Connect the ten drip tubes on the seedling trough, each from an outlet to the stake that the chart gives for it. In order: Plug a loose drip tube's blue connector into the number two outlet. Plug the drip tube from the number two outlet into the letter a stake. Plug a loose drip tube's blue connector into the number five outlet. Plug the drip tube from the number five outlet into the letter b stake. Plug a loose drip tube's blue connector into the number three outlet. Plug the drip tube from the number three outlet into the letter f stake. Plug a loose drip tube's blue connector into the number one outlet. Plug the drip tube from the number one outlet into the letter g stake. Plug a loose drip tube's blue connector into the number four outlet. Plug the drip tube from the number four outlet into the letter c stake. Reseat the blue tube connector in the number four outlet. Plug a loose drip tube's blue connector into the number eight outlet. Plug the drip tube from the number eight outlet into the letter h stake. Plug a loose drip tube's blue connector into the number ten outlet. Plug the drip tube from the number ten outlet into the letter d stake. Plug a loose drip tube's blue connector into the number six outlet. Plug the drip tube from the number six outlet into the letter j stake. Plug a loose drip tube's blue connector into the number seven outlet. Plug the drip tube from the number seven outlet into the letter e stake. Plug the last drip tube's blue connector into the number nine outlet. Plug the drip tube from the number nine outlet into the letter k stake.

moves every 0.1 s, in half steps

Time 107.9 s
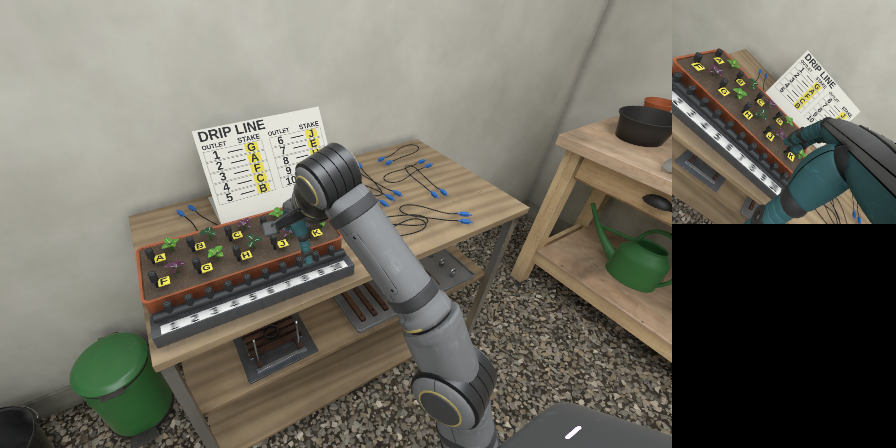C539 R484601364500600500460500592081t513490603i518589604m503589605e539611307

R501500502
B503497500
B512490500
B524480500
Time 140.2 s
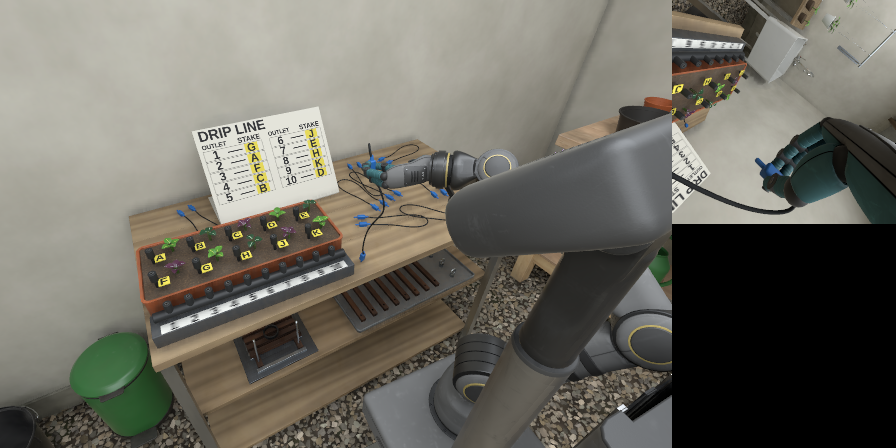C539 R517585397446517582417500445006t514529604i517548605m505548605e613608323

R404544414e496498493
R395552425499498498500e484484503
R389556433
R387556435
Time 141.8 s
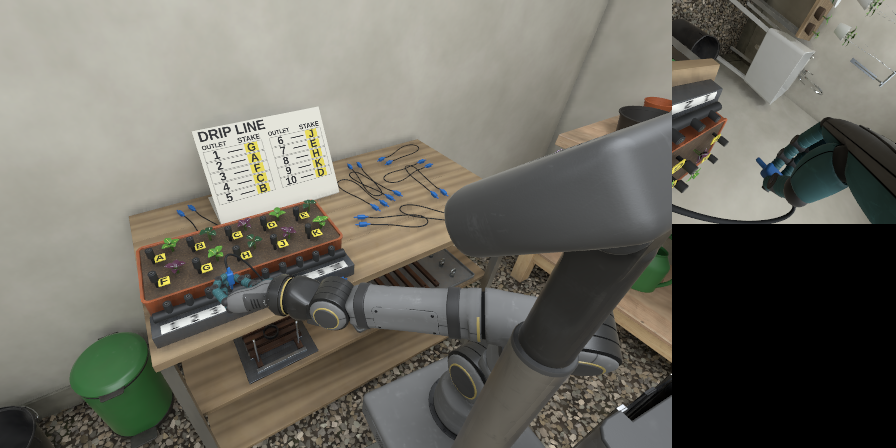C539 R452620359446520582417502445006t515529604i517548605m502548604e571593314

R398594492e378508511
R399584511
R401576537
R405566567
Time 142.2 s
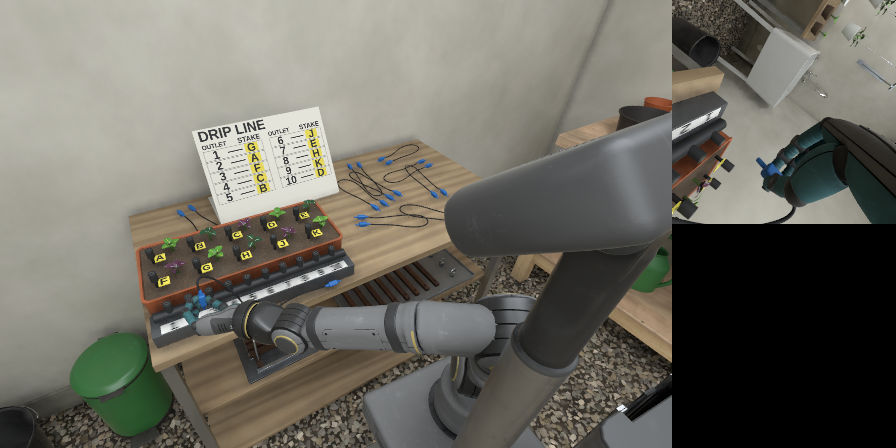C539 R435635358446520582417502445006t515529604i517548605m502547604e553595315

R413558588
R423548600t502535480
R436540596e414538542
R452530585
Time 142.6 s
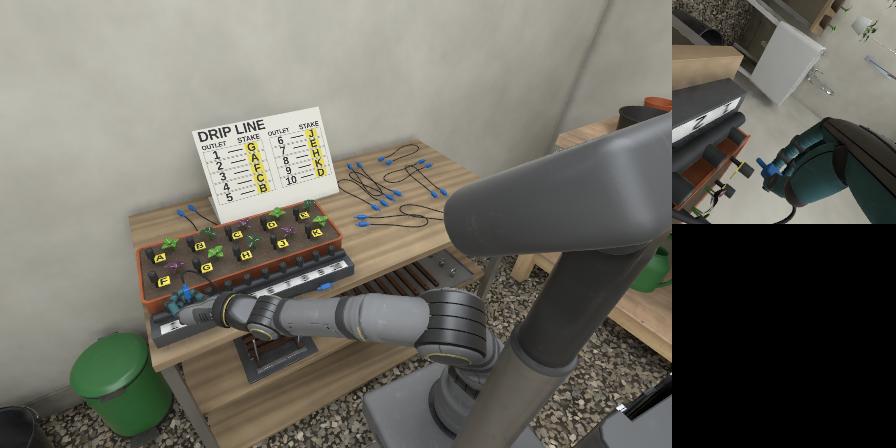C539 R422643371446520582417501445006t514529604i517548605m502548604e537600321

R469522563
R483512540e470518513
hold
hold
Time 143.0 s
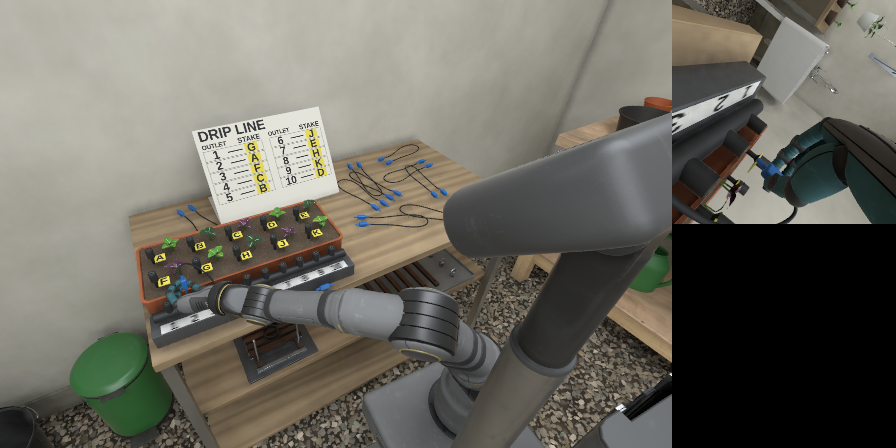C539 R418646378446520581417502444006t514529604i517548605m502548604e531603324

Rt501535480m502490495
hold
hold
hold
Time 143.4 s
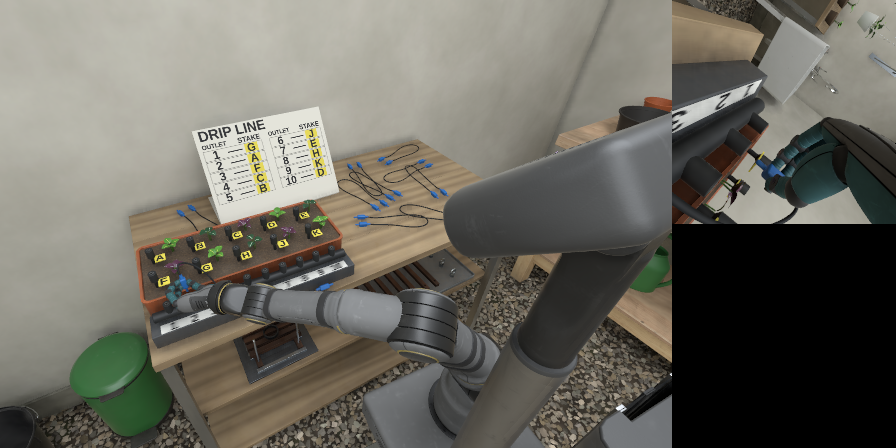C539 R418646379446520581417502444006t512530604i517548605m502549605e531604324

hold
Rt504534481m502487493
hold
hold
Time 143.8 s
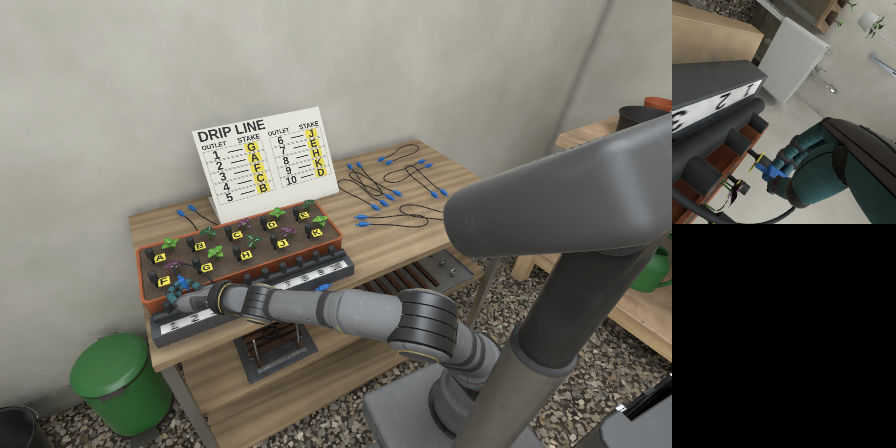C539 R418646379446520581417502444006t509530604i518547605m505551605e531604324

hold
Rt509533482m498484492
Ri499480489m498483491
Rt513533482i499481490m499482491
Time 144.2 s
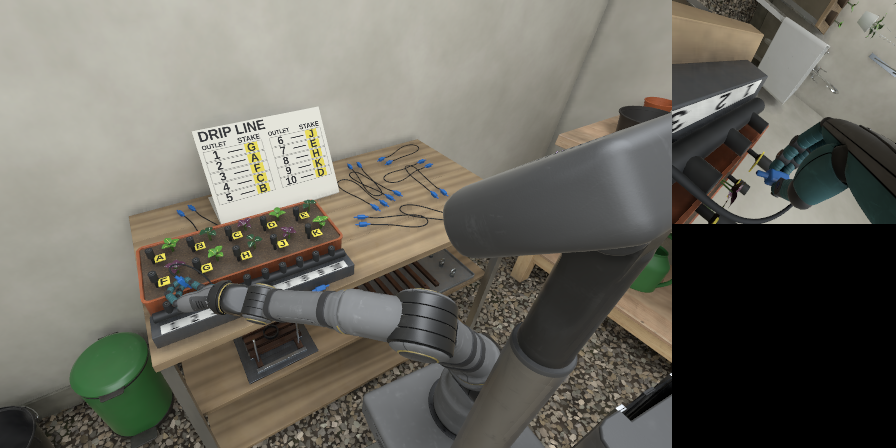C539 R418646379446520581417502444006t506530603i517546604m503552606e531604324

hold
hold
Rt513534481i499480489m499483492
hold
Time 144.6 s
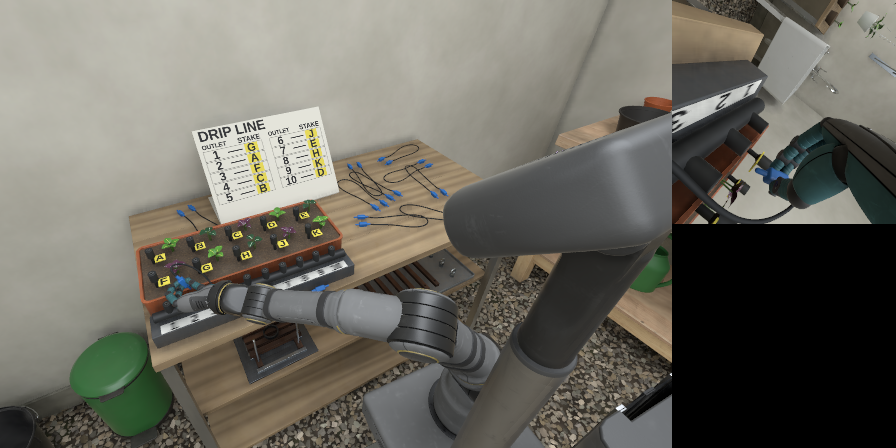C539 R418646379446520581417502444006t508530604i517546605m503551605e531604324

hold
Rm504489495
Ri498477488m503492496
Rt502536479
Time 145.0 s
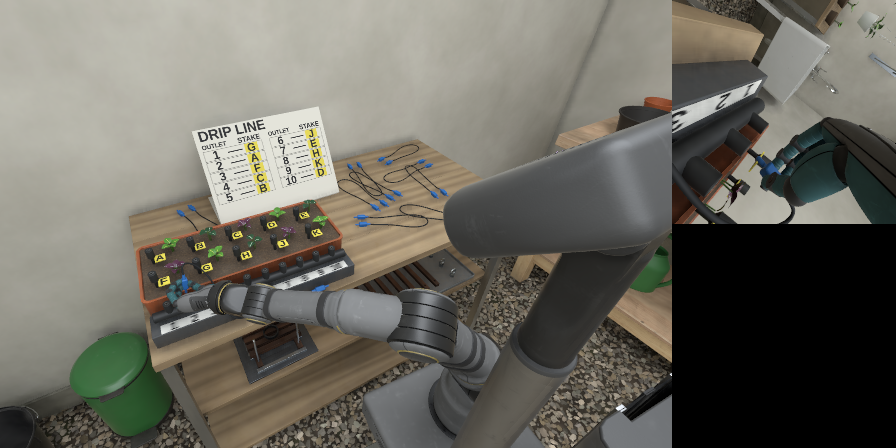C539 R418646379446520581417502444006t516529604i518548605m503546604e531604324

hold
hold
hold
hold
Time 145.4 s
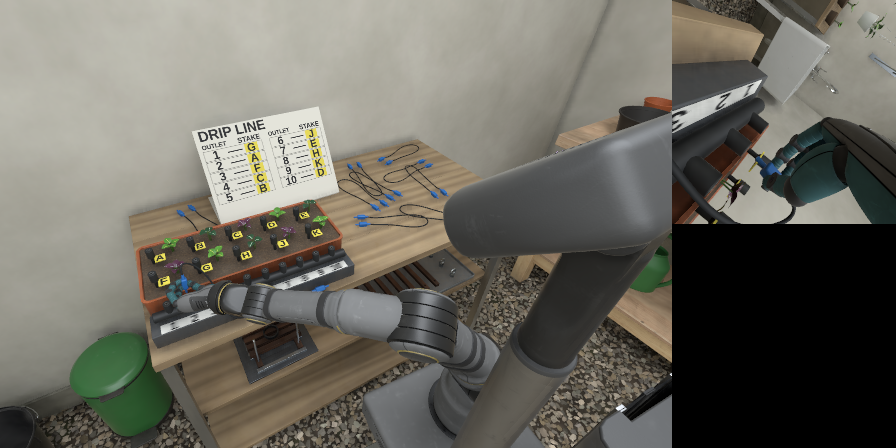C539 R418646379446520581417502444006t515529604i519548605m502547605e531604324

Rt501532483i498478489
Rt500528487i498482491m502493496
Rt500525489i498484492m502494497
Rt499522491i499485493m502495497
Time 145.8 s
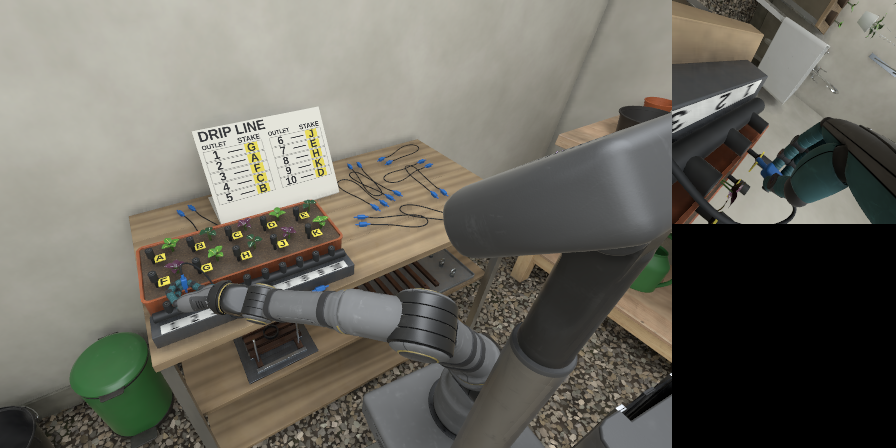C539 R418646379446520581417502444006t514529604i516549605m503548605e531604324

Rt499520492i501486494
Rt499519493m500496498
Rt499518493i503487495
Ri501488495
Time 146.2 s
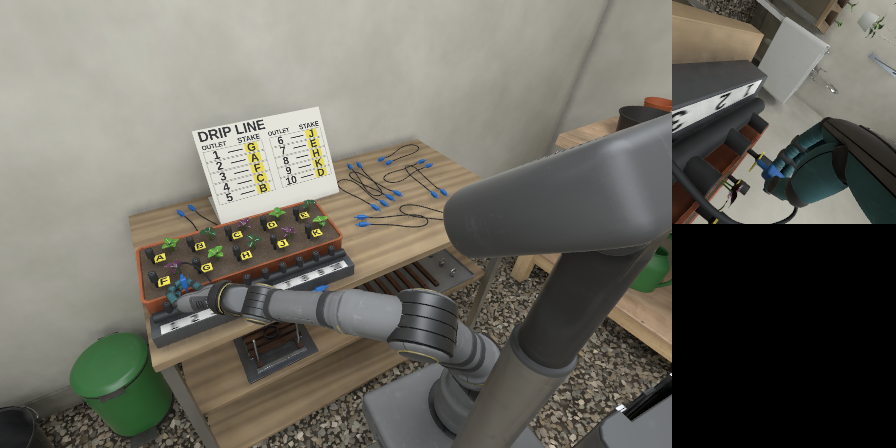C539 R418646379446520581417502444007t512528604i517548605m503549605e531604324

Rt501517494i500489496
Ri499490496
hold
hold
hold
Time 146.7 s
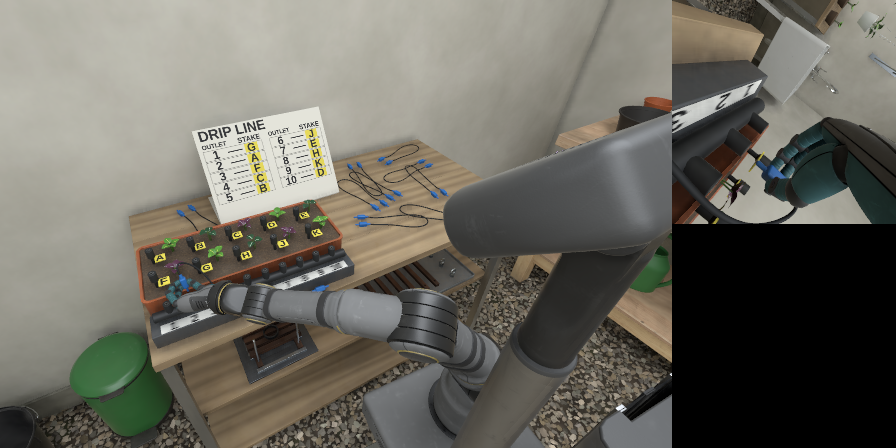C539 R418646379446520581417502444008t511528604i518548605m503550605e531604324

Rt502517494
R502498501
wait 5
Rt503516495i499491497
hold
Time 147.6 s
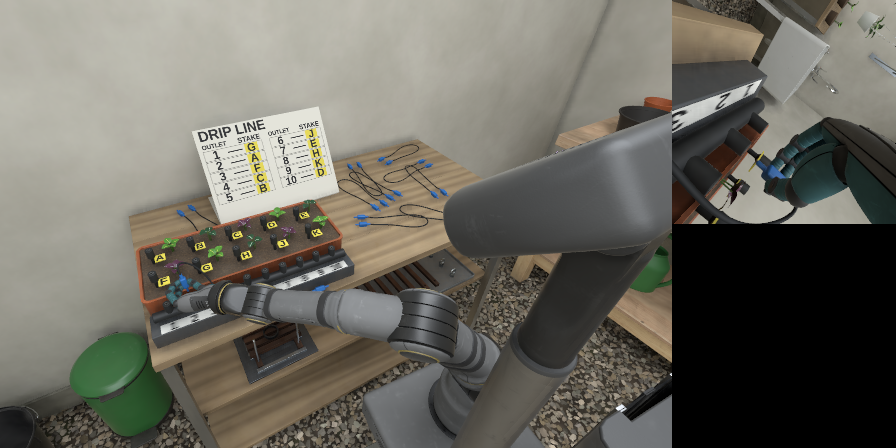C539 R418646379446520581417502444008t512528605i518549605m503549605e531604324

hold
hold
R500502500502500501500
R500506500504500505500
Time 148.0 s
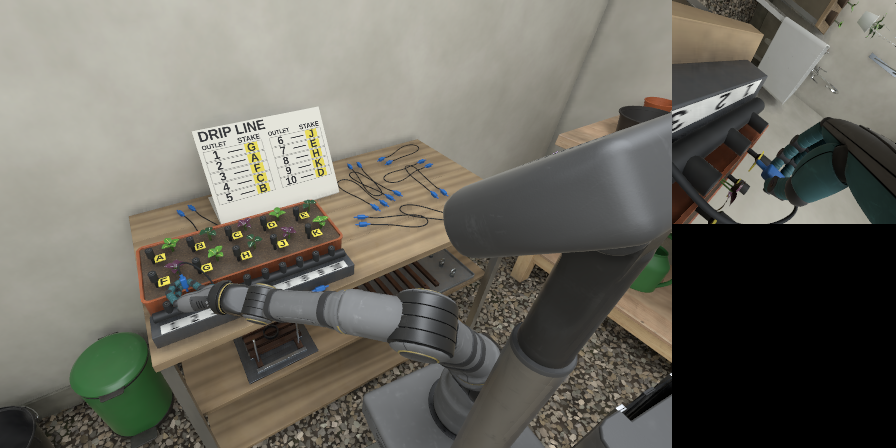C539 R418646379446520582417502444008t512529605i517549605m503549605e531604324

R499512498509500508500e483520470
R499512498512500511500
R499514498514500513500
R499514498517500514500
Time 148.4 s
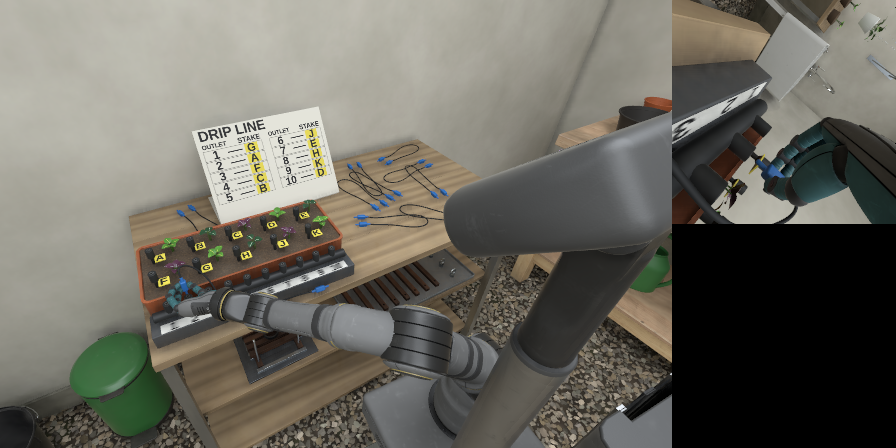C539 R418648378445512582417501444008t512529605i517549605m503549605e528607319

R499512498514500513500
R500510500512502511500
hold
hold
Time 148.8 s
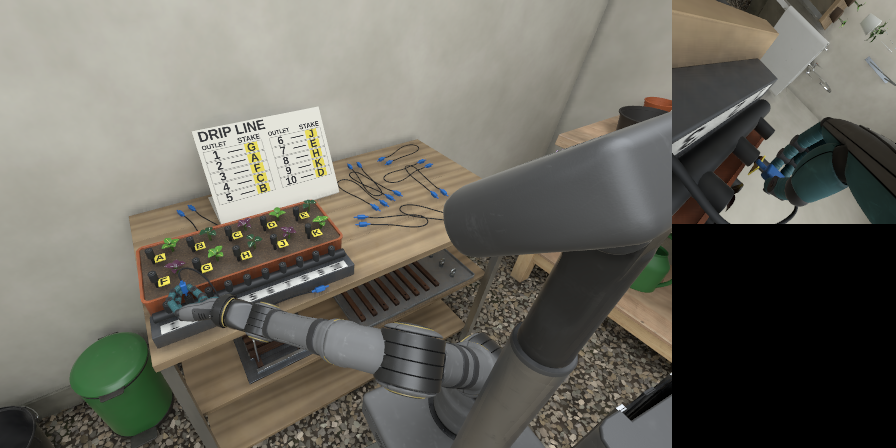C539 R417649378445505583417500445008t512529605i517549605m503549605e525611315

R502502501502500501500
hold
hold
R501498502
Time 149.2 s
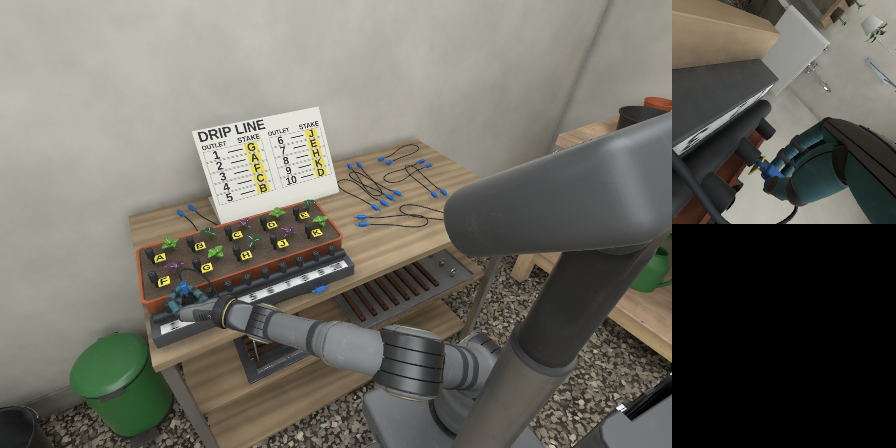C539 R418649378445504583417500445008t512529605i517549605m503549605e525611315

R501498502
R501500502
R501502502
R501504502
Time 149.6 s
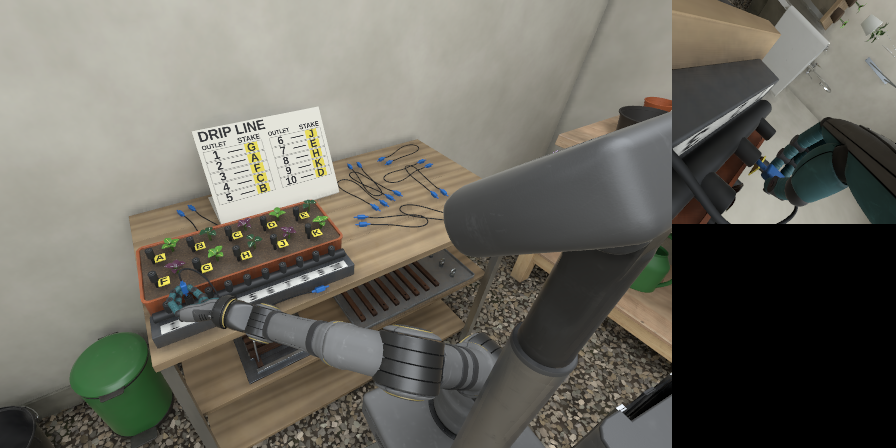C539 R417649378445504583417500445008t512529605i517549605m503549605e525611315

hold
R502504501
R502504501
hold
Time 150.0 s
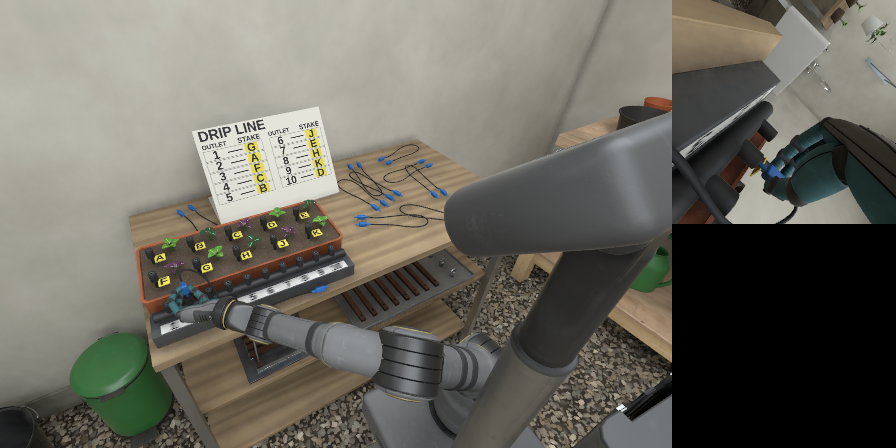C539 R418650378445504583417500445008t512528605i517549605m503549605e525612315

R500504500
R500504500
R500504500
R501506502t503517494i500490496m501495498
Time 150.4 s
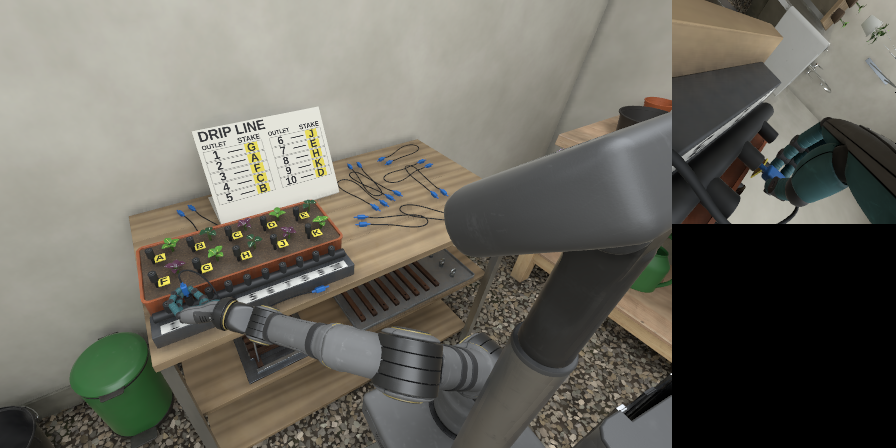C539 R418651378445503583417500445008t511528605i517548605m503549605e525612314

R501506502
R501506502
R501498502
hold
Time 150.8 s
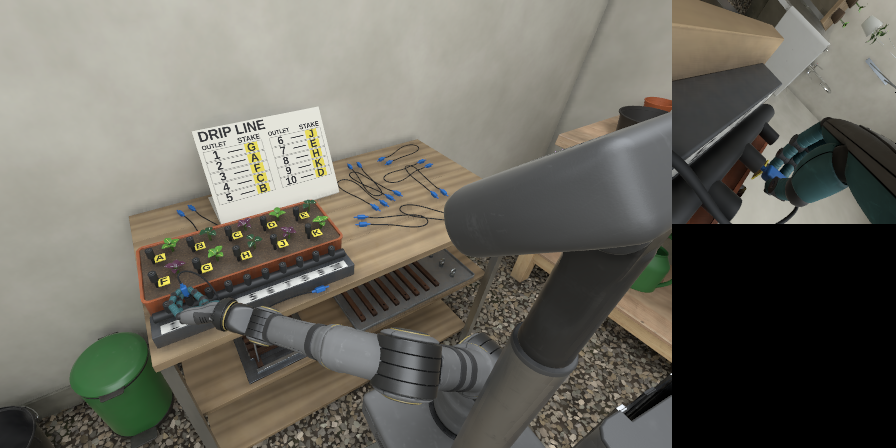C539 R417651378445503583417500444008t511528605i518548605m504550605e524612314

hold
hold
hold
hold
Rt504519492i498489495m500494497
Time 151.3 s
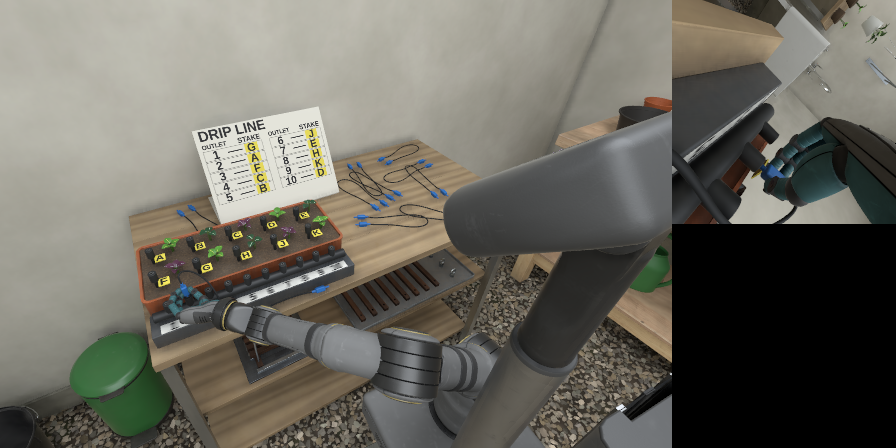C539 R417651378445504583417500445008t512528605i519548605m504550605e525612314

R503498503t505524490i498486494m500492497
R506498505t505524489
R506500505
Ri500485493
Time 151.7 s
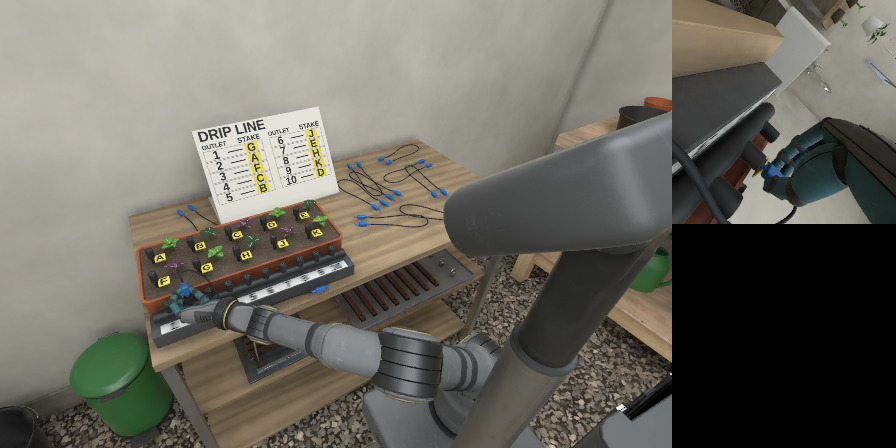C539 R418651378445504583417500445007t513529604i517549605m504549605e525612315

R502502501
R502504501
R501506502
R503508503
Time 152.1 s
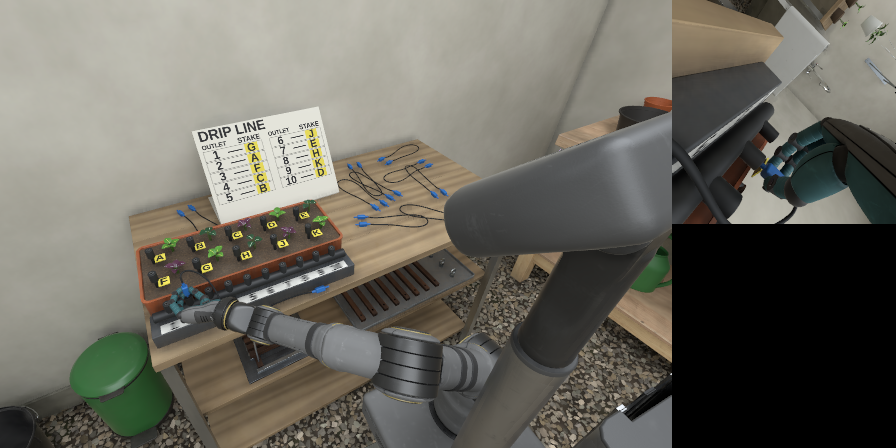C539 R418651378444503583417500444007t514529604i521549605m504549605e525612314

R501508504
R502510501
hold
R502510501
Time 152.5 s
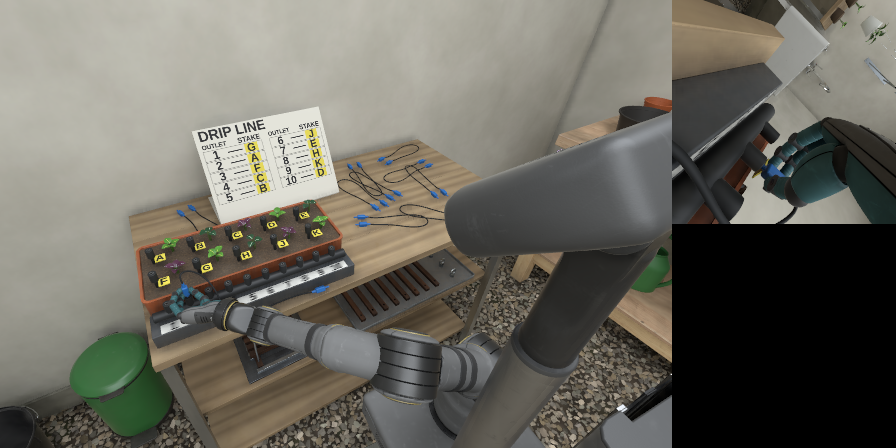C539 R418651378444503583417499444007t513529604i521549605m504549605e524613314

hold
R503510503
R503512503
R503514503
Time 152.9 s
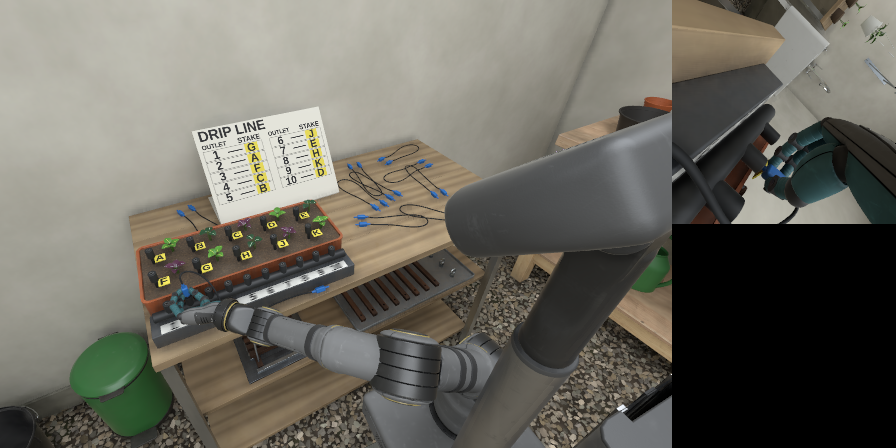C539 R418651378444503583417499444007t512529604i521548605m504550605e524613314

hold
R503514503
R501514504
Rt507523490i496484493m500491496
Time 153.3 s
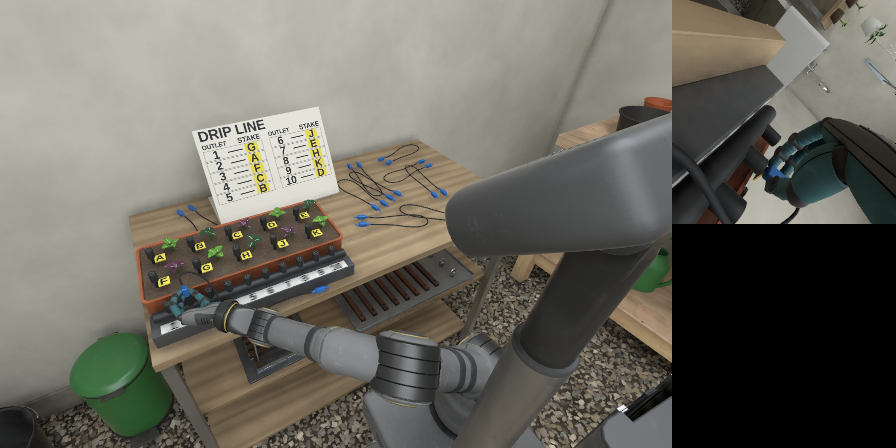C539 R418652378444503583417499444007t512529604i521548605m504550606e524613314

R501514504
R503510503
hold
hold
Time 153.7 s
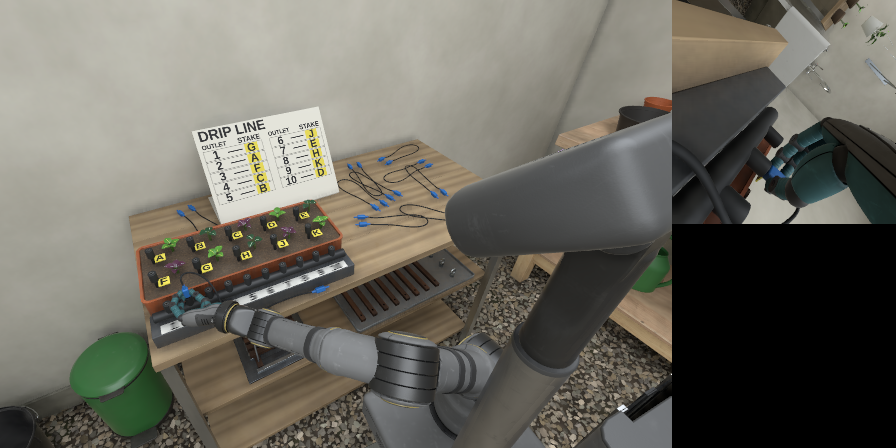C539 R418653378444503583417499444007t512529604i519549605m503550605e523614314

hold
R503502503
R503498503
R503496503
R501494504
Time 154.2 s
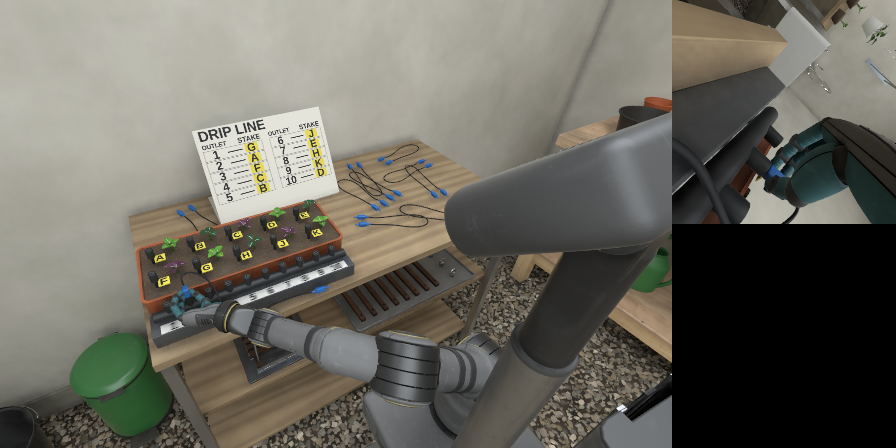C539 R418653378444503583417500444007t513529604i519549605m503549605e524613314

R501494504
R503492503
hold
R502494501
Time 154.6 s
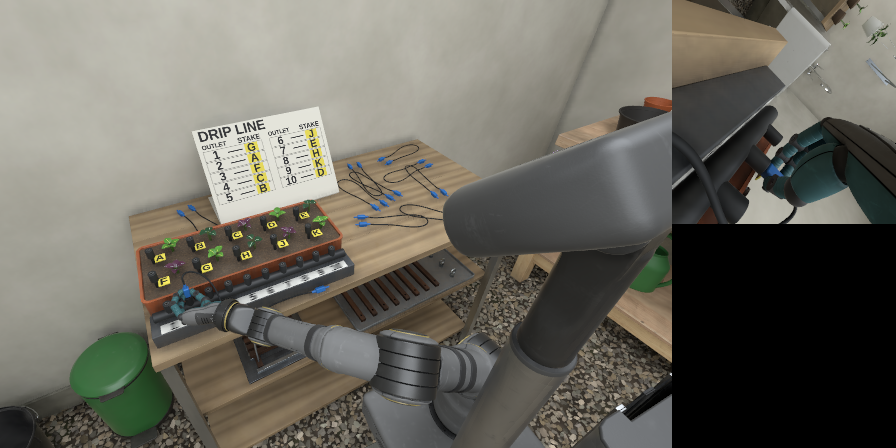C539 R418652378445504583417500444007t514529604i519549605m503549605e524613314

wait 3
R501500502
R501502502t503518493i498487495m500494497
Rt501506498i499496498m500498499
Rt500499500i500501500m500501500
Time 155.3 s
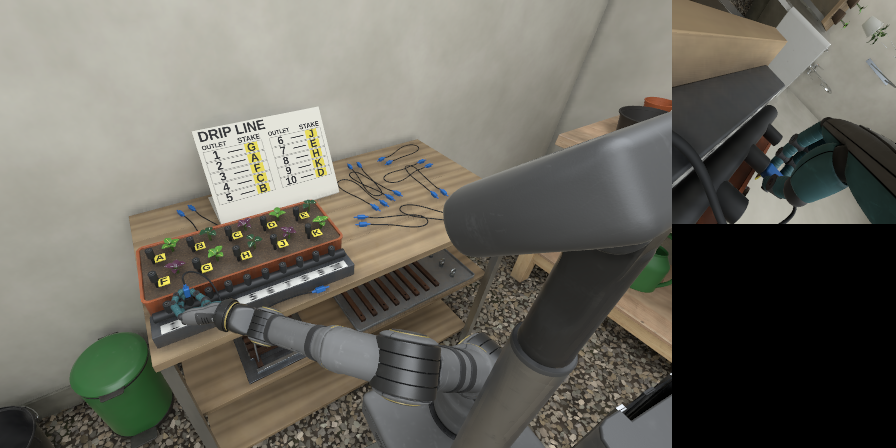C539 R418652378445503583417500444008t515528604i519549605m503549605e524613314

Rt500499500i500501500m500501500
Rt501499500i500502500m500502500
Rt501498500i500502500m500503500
Rt500495500i500506500m500506500
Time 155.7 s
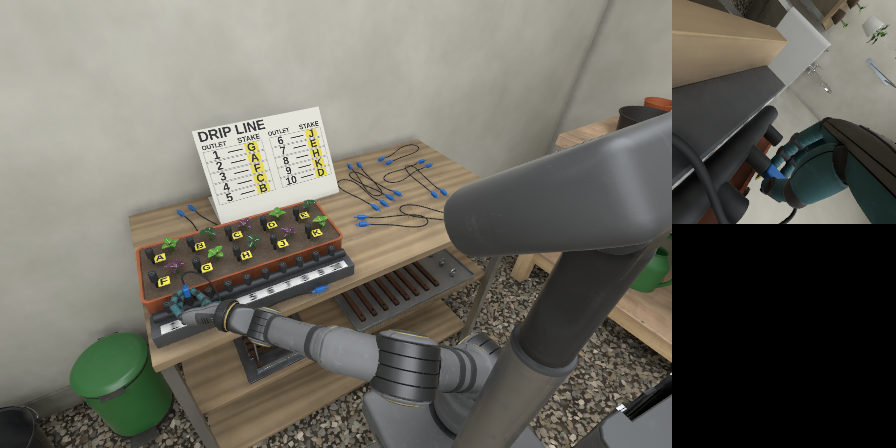C539 R418652378445503583417500445013t515526605i519552605m503551605e524613314

Rt499493500i500507500m500508500
Rt498495500i499506500m500506500
hold
hold
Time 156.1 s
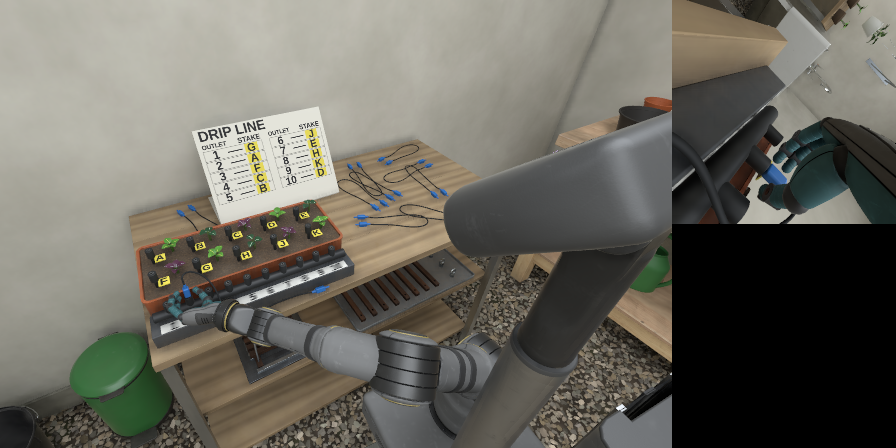C539 R418652378445504583417500445026t513520605i518559605m503559605e524613314

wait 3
Re502494508
Re503486518
Re506480527
R507496494e512476526
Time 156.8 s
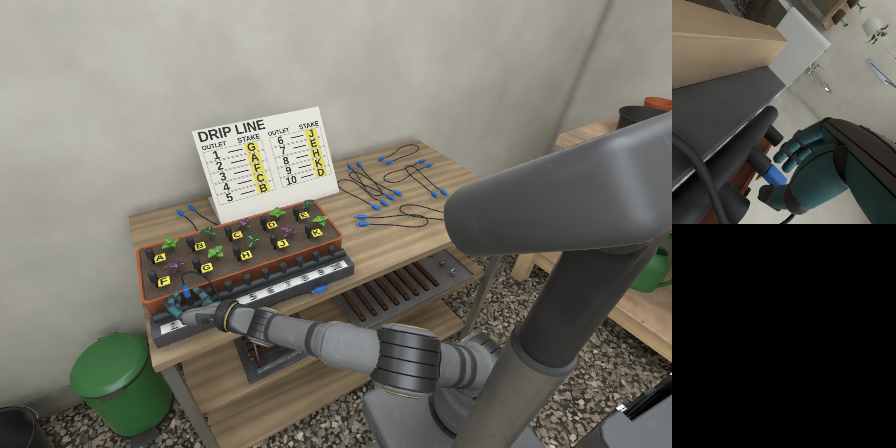C539 R418652378445504583417500445026t513520605i518559605m503559605e524612316

R515492479
R527486459
R542480436e555464480
R556472429494506502500e569456478
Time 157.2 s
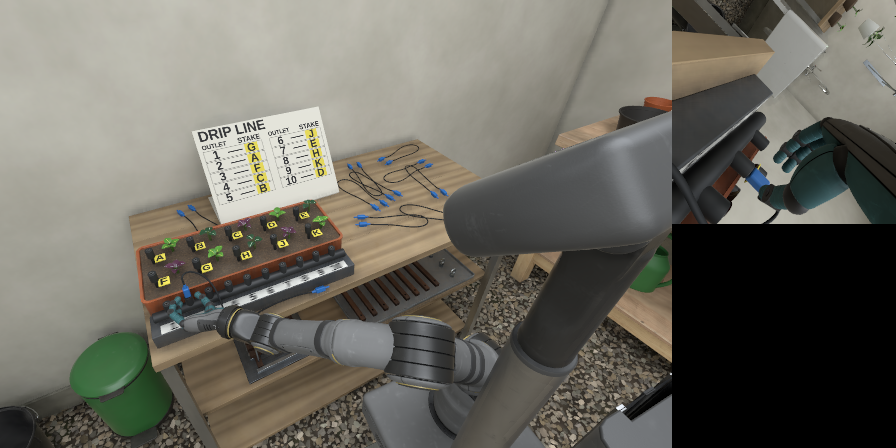C539 R422651371444503583417500444026t513520605i518559605m503559605e529608316

R568468432488516503500e580450487
R568468453481526506500e572454498
R560472478477534507500e558464506
R551476497473538506500
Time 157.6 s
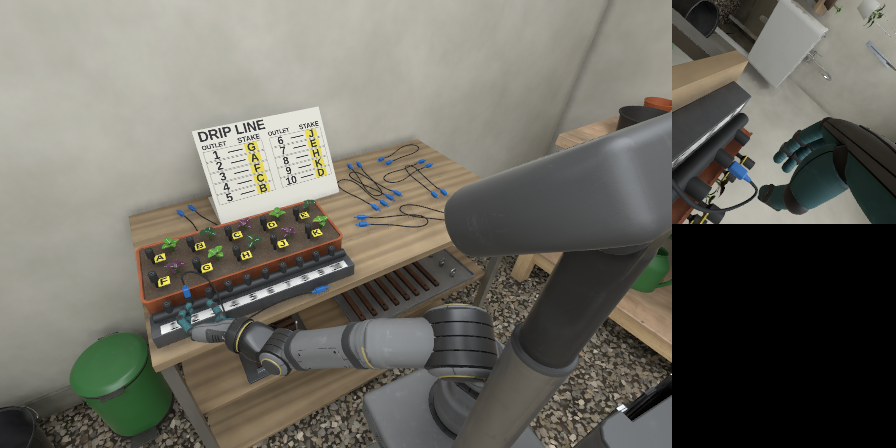C539 R432646364455509589411493455026t513520605i518559605m503559605e540600315

R546476509473540506500
R545474512471540507500e529488498
R543474512471540508500
R543474512471542508500
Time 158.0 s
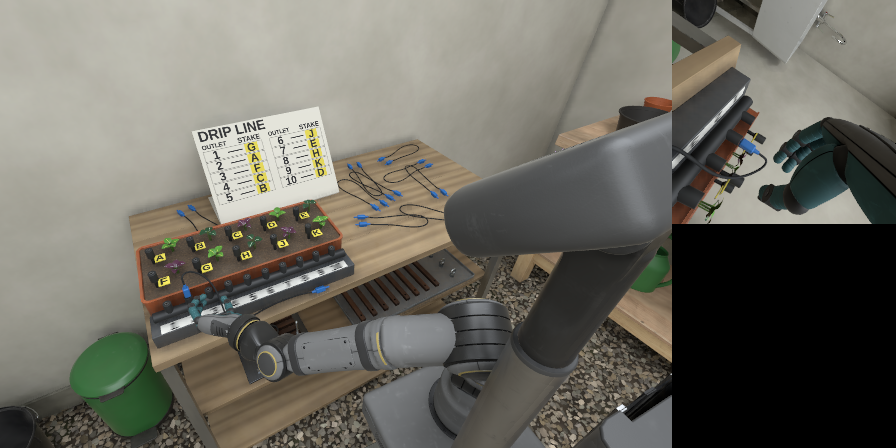C539 R438643366470520593405485473026t513520605i518559605m503559605e545598315

R541476513471542508500
R541478513471542508500
R541478513471542508500
R543478512471540507500
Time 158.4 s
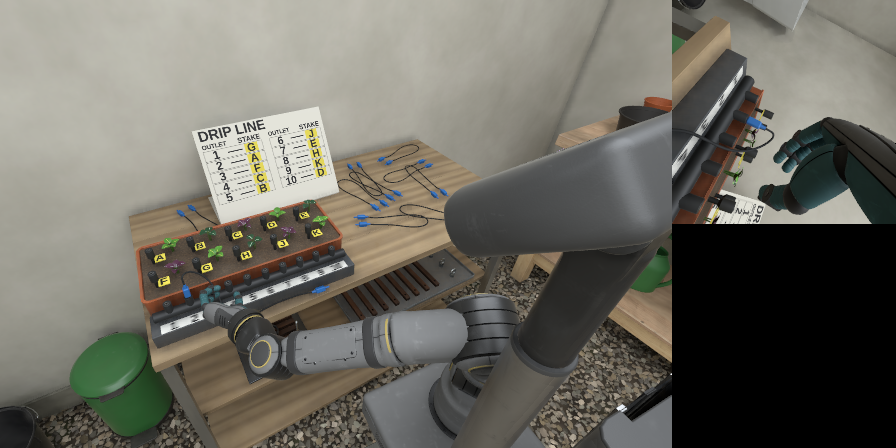C539 R445639368492534593403478500026t513520605i518559605m503559605e547597316

R543476512471540507500
R544478514471540507500
R544482516473542508500
R544490521473542508500
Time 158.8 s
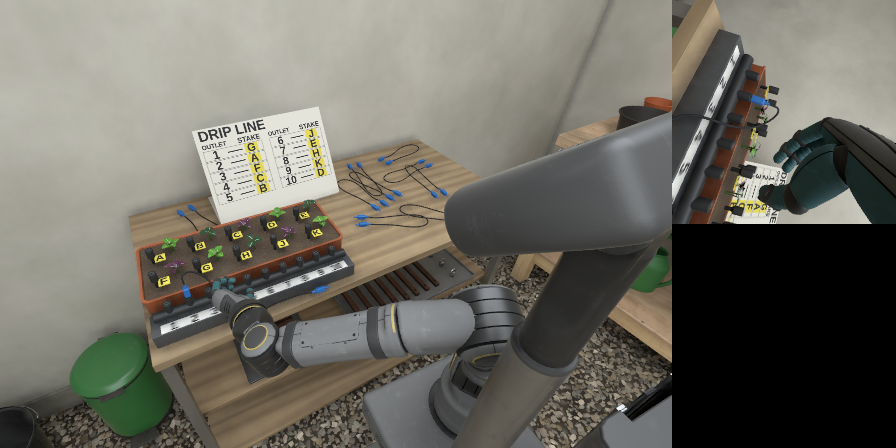C539 R452637369509548587406476523026t513520605i518559605m503559605e549595318

R545500524473542508500
R544506529471540508500
R543510533471540508500
R542510536471540508500
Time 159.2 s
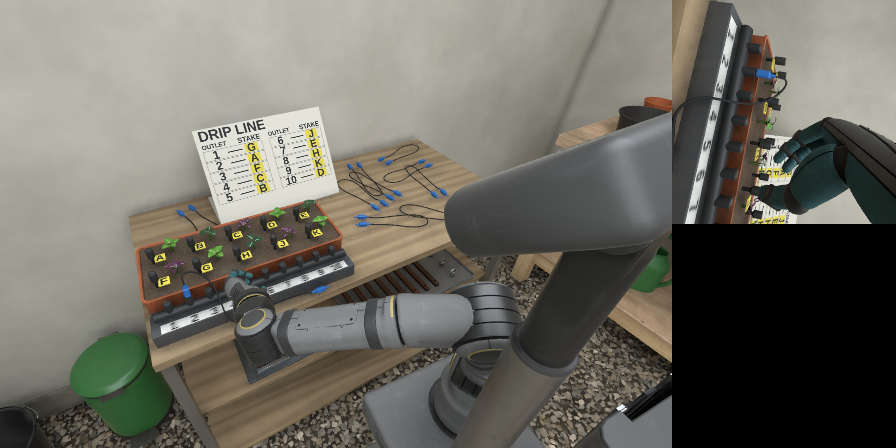C539 R459638373524561576414477546026t513520605i518559605m503559605e548595319

R542512536473540508500
R542514536473540506500
R544514535471540508500
R544514535471540508500
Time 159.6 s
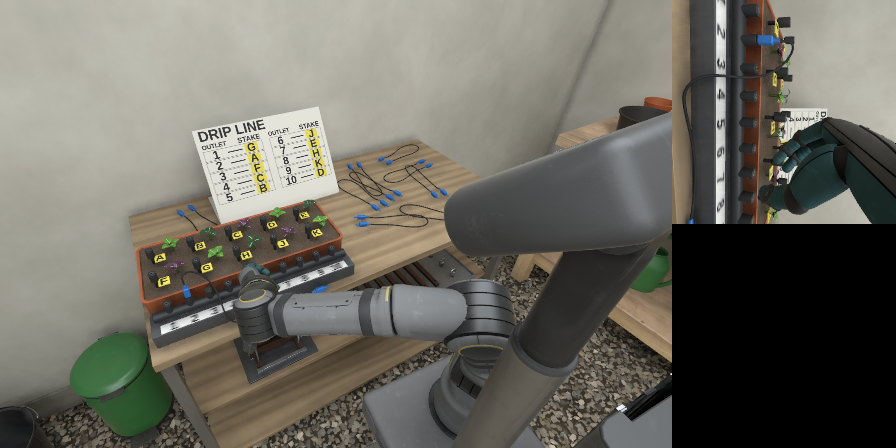C539 R466641377535572560426482565026t513520605i518559605m503559605e547595321

R546512537471542508500
R546514537471540508500
R546512535473540508500
R544514535473538508500
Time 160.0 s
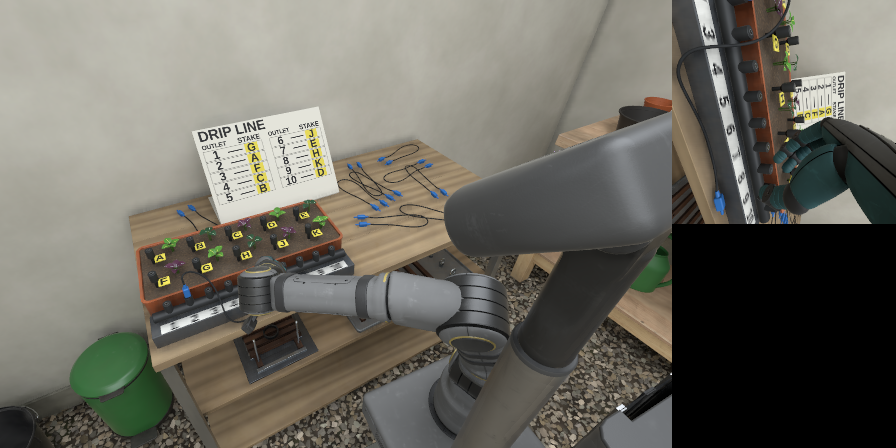C539 R473643382543581541443489581026t513520605i518559605m503559605e545595323

R541514534474538505500
R534512530477532507500
R528510525483526505500
R522506517487518504500
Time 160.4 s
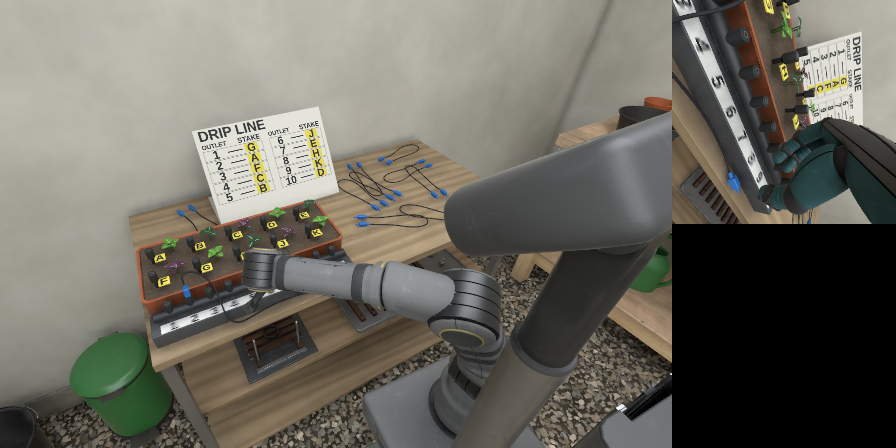C539 R478645385545586524457498590026t513520605i518559605m503559605e544596325

hold
R506500507
hold
hold
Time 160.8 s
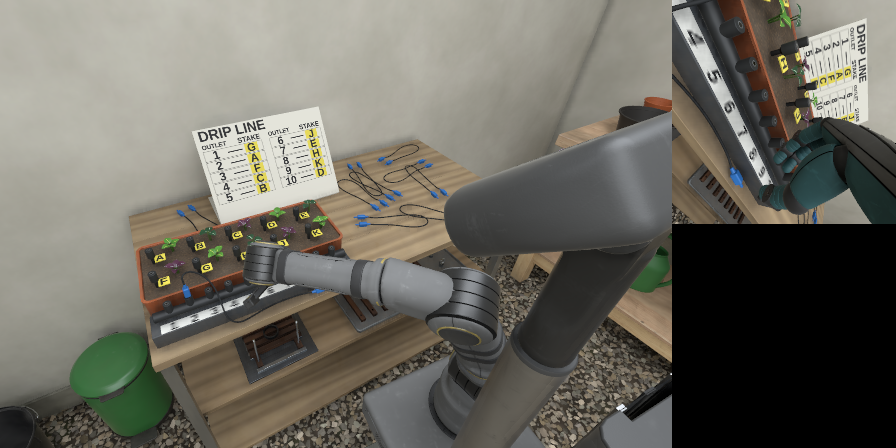C539 R479646386546587520460500592026t513520605i518559605m503559605e543596326

hold
R503500503i500499500
R509504504497500505500t499497500i500503500m500503500
R516508504495498512500t499498500i500502500m500502500
R527514507491498519500t499493500i500507500m500507500
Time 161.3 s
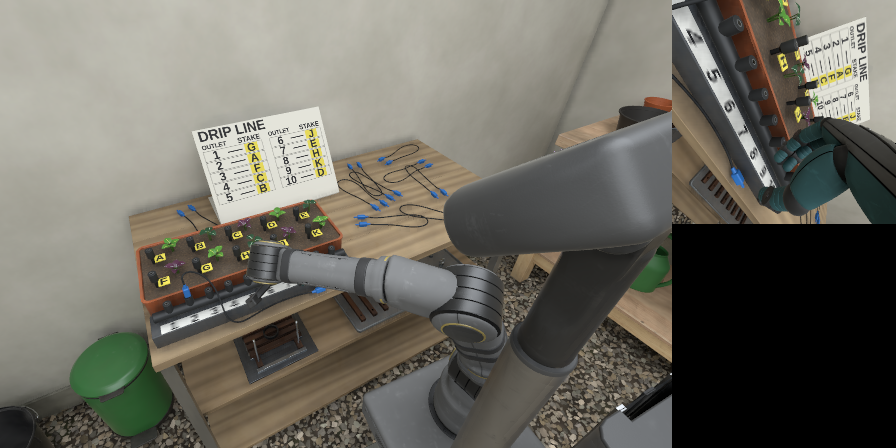C539 R480646386543588519460500592030t513518605i518561605m503561605e545595326

R535518506489498526500t500498500i500502500m500501500
R544524508485498534500t500494500i500506500m500506500
R550530508482498539500t500498500i500501500m500501500
R555536511479496542500t500493500i500506500m500507500e632490624
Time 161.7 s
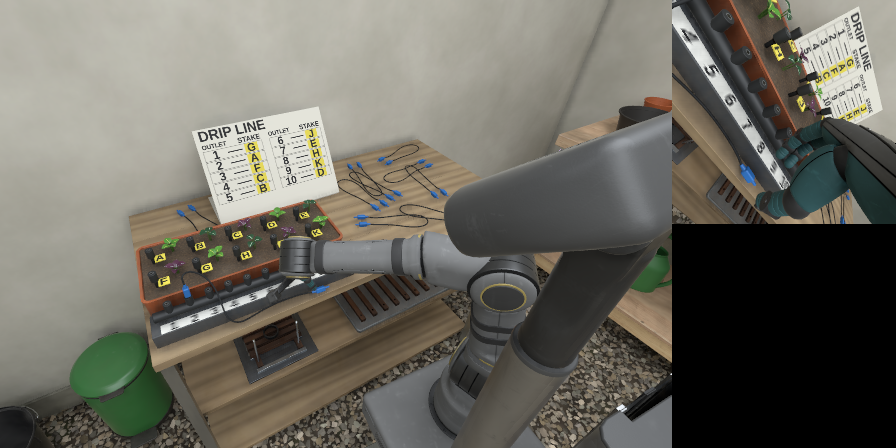C539 R486650387527595513459499591040t512513605i518566606m503566606e558590336

R555544511479496542500t500498500i500501500m500501500
R551548512482496539500t500494500i500506500m500506500
R547552511485498534500t500490500i500510500m500510500
R537556512488498524500t500485500i500515500m500515500
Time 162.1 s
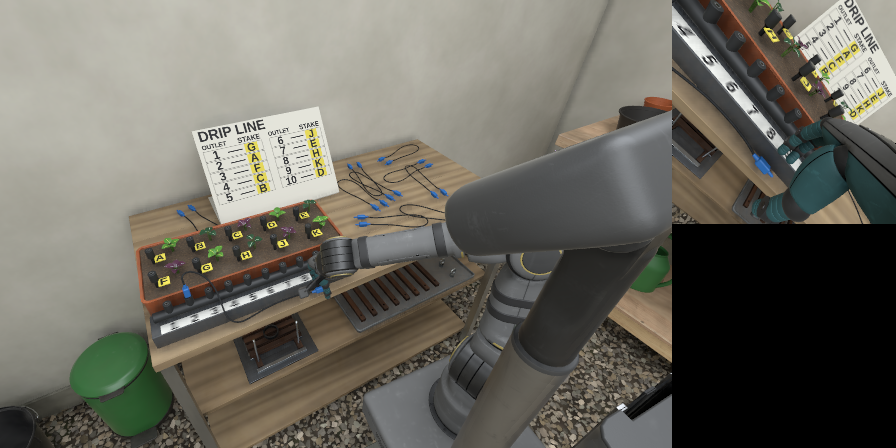C539 R493658388508600504457499590057t512505605i518574606m503574606e577592352

R528556511t500483499i499514500m500517500
R517550510t501487498i499510499m500513499
R511538509i500507498
R506524507
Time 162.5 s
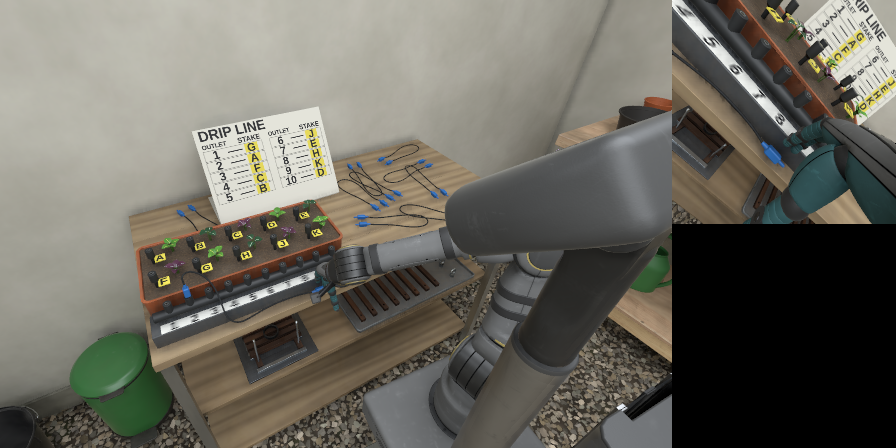C539 R495665390503600502457500590081t513490603i518588605m503589605e581593355

Rt500499500
Ri500501500
hold
hold
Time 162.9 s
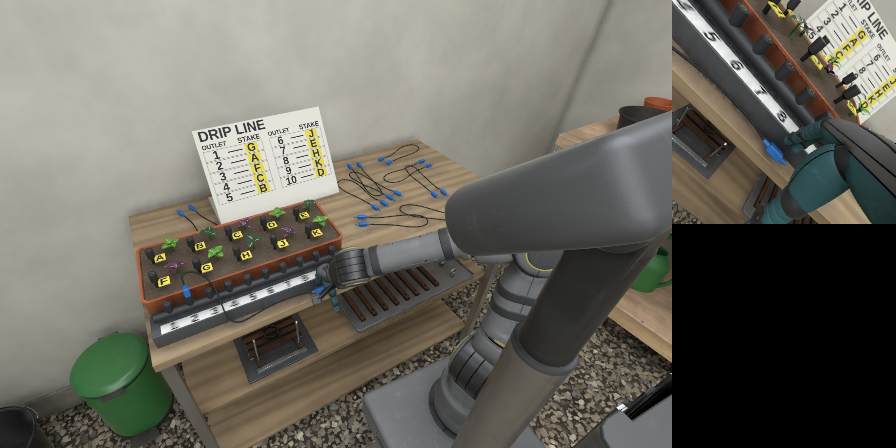C539 R495666390503600502457500590081t513489603i518590604m503590605e581593354

hold
R501500502501500502500
R501504502505500503500
R500510500510500505500
R500514500514500506500
